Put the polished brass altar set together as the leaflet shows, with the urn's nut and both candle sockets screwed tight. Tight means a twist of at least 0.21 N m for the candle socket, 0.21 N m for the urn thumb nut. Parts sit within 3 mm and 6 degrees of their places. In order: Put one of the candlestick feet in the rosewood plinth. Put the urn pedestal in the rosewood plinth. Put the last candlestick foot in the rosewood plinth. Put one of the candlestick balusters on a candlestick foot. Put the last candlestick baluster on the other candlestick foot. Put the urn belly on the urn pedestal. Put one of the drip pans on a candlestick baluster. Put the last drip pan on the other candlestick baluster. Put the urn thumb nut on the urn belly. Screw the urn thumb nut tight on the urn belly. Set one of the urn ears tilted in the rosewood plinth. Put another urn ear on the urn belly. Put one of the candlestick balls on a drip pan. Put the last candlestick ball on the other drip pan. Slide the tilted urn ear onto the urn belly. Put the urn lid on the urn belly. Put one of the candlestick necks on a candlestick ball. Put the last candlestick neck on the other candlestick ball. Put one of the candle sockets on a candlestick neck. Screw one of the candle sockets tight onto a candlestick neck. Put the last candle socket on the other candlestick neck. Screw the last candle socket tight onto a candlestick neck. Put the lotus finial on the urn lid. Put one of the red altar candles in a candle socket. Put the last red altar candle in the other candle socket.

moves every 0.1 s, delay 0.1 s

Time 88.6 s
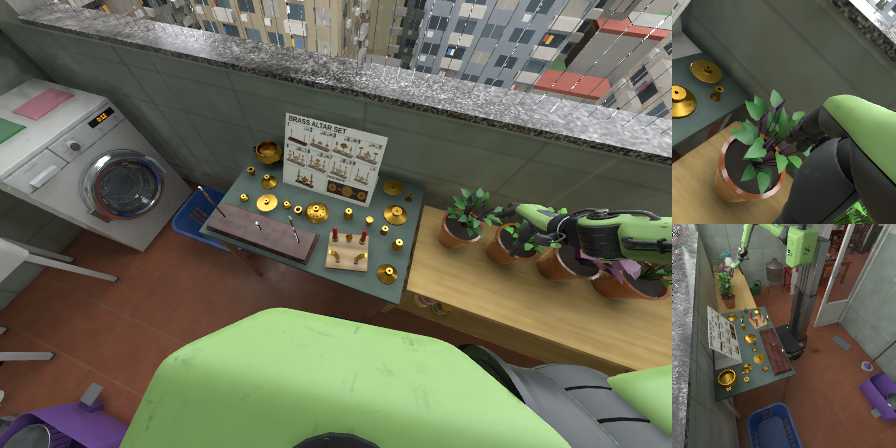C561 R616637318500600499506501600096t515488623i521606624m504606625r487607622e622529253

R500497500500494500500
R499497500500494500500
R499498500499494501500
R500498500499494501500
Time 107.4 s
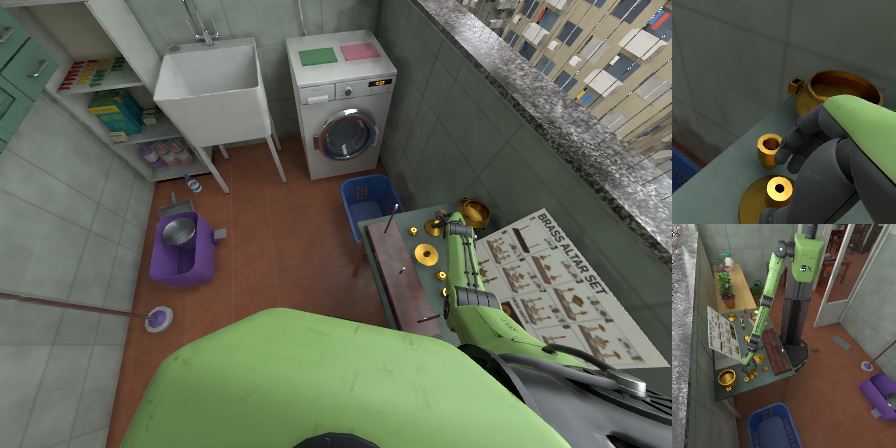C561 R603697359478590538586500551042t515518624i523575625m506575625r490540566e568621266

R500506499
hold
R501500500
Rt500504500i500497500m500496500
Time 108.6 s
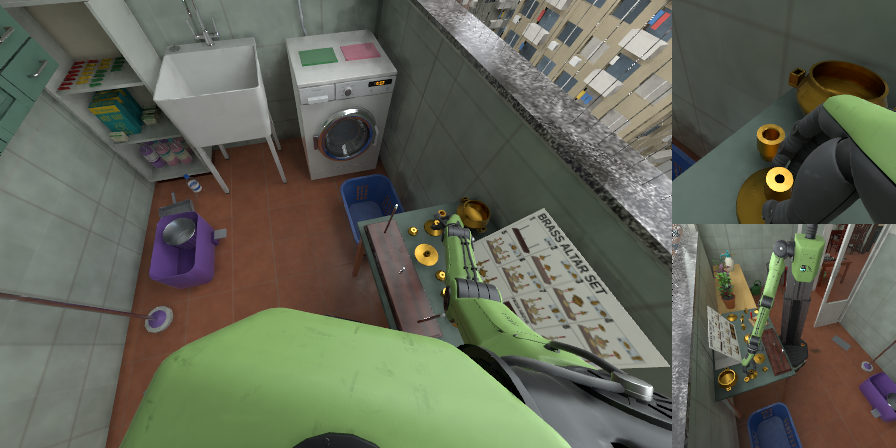C561 R603700359478590538586500551026t515526624i523567625m506566626r490540566e568620269

Rt500504500i500496500m500501499
Rt500505500i500501500
hold
Rt499500500i500499500
Rt501510497i499493499m500495499r500500499
Rt502521492i499487497m499489497r500500497
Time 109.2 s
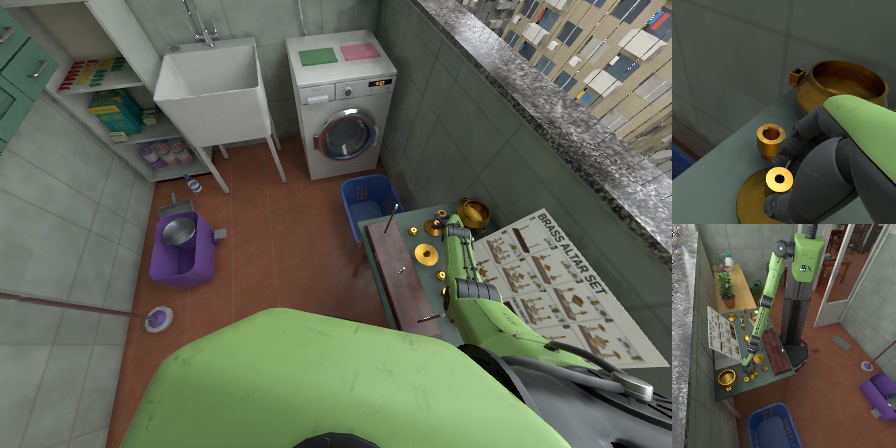C561 R603700359477590538586500551022t515530625i524567625m506567625r490540566e568620269

Rt503529488i498484495m499486495
Rr500500497
Rt504529488i498484495m500486494r500500497
Rt504528488
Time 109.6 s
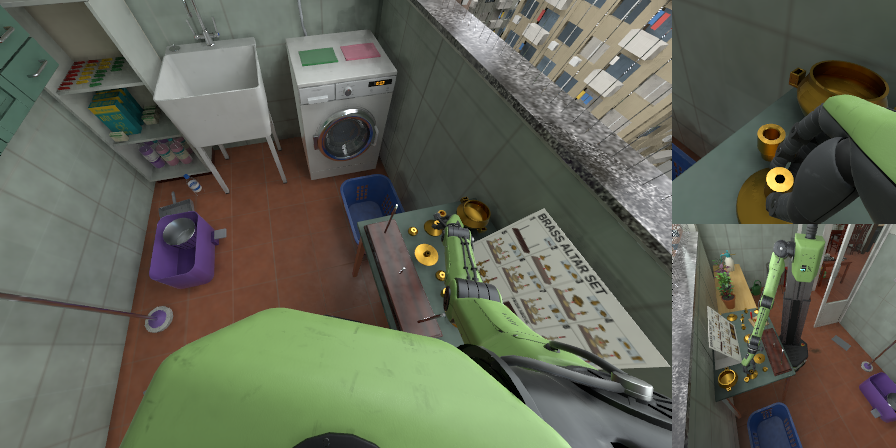C561 R603700359478590538586500551017t515533624i524564625m506564625r490540562e568620269

Rr500500497
Rr500501497
R499499500
R499496500
R500491501r500501498
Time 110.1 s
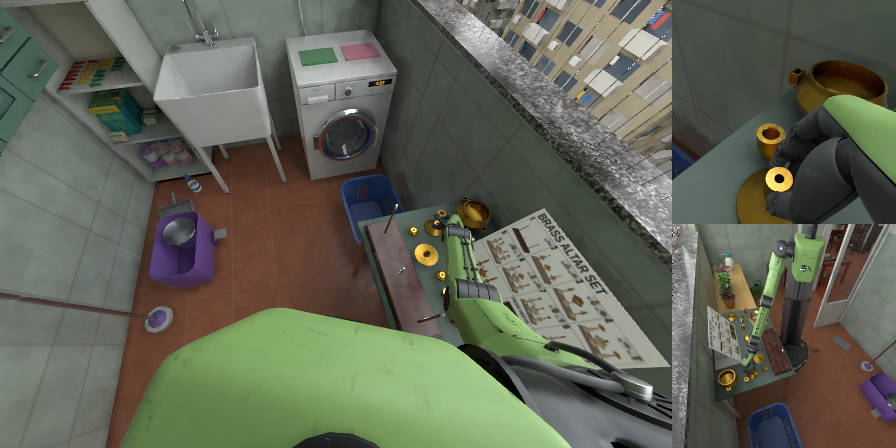C561 R603700358477590538586500551016t515533624i525564626m506564625r490541558e568620269

R500484501500501500500
R500480501
R499479500t505528488i496484494r500501499
R499479500501501500500
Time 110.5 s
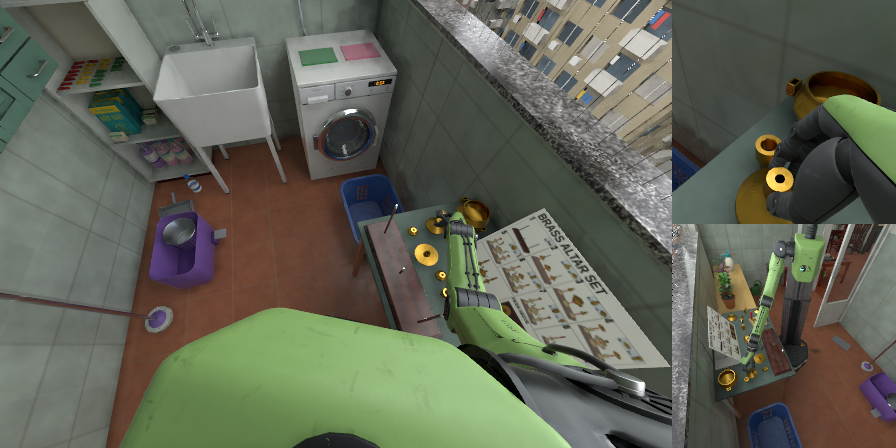C561 R603694358478590537586500550016t514533624i525564626m506565625r490542556e568622265

R499486499
hold
hold
hold
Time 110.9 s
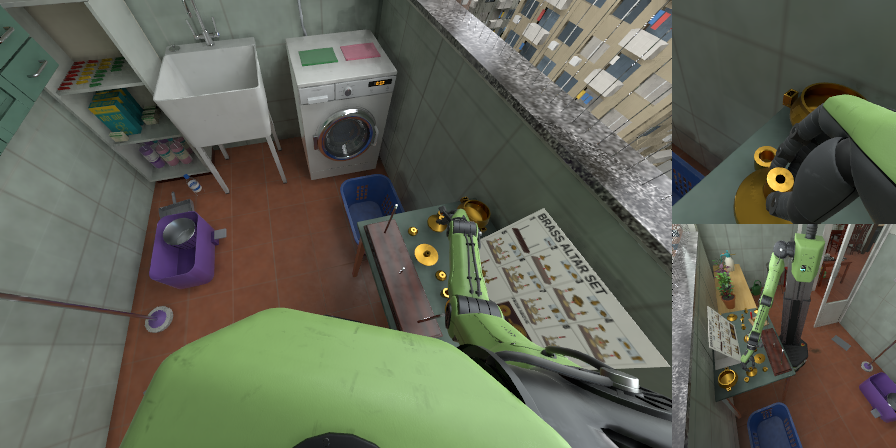C561 R603690358478590538587500550016t515533624i523564626m506564625r490543556e569623261

R499498501
hold
R499498501
hold
hold
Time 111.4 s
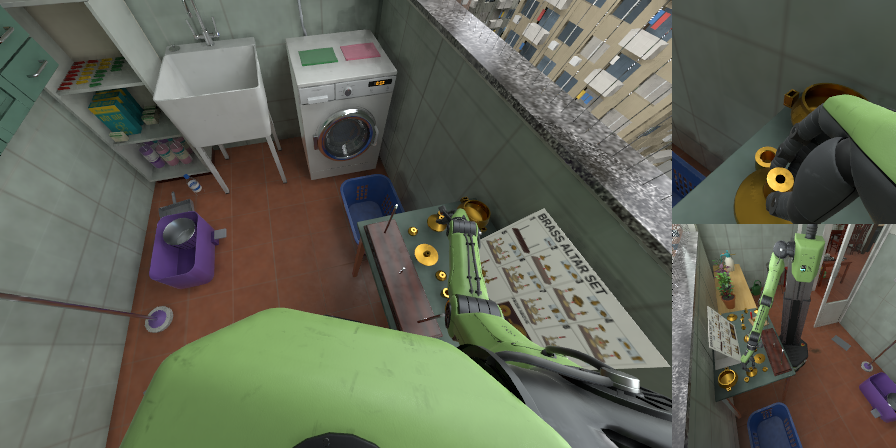C561 R603690359478590538587500550016t515533624i523564626m506564625r490543556e569623261

hold
R494489502500499500500
R490478504499498499500t506527489i498483494
R487471508499497499500
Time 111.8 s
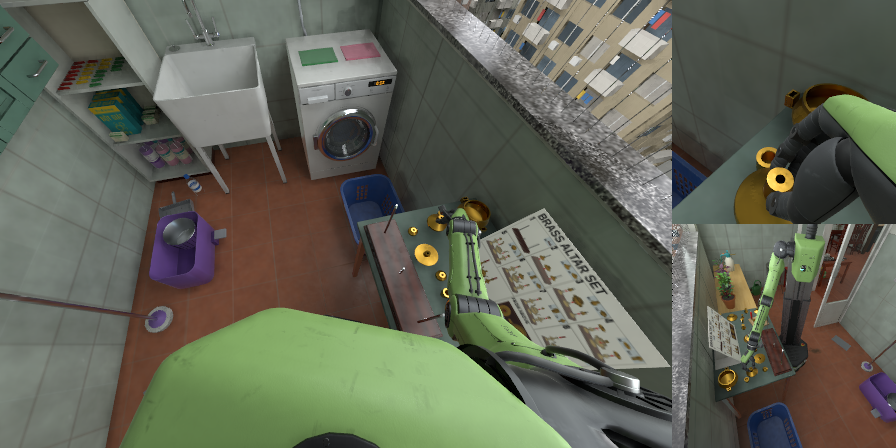C561 R602689359478590538587500550016t515533624i523564626m506564625r490543556e568624261

R487472509500497499500
R491481507500498499500
hold
hold
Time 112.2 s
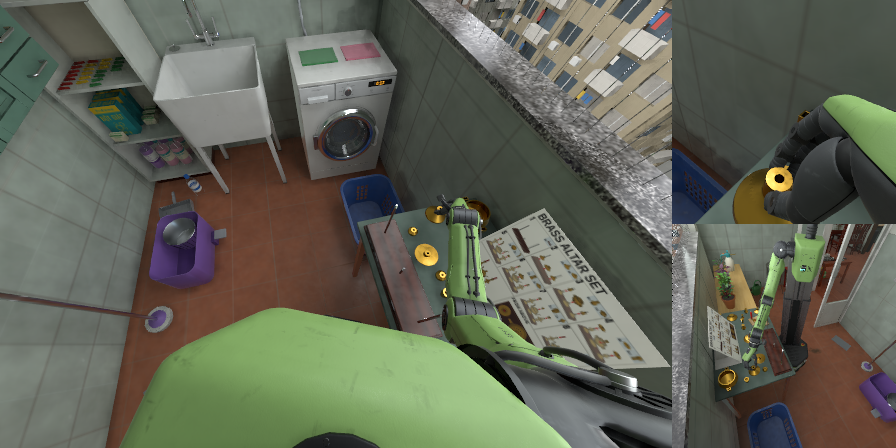C561 R598679362478590536585499553016t517532624i524564626m506564625r490543556e567624260

R499499500
hold
hold
hold
R499499499500500500500
